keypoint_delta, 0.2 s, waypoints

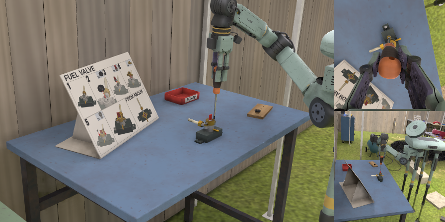R 197 391 1427, 0 100 0, 43 0 -90, 32. Base. Camera 631, 1 35 94, 100 -3 0

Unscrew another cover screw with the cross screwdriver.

R500498500514499471486499529 B500500500
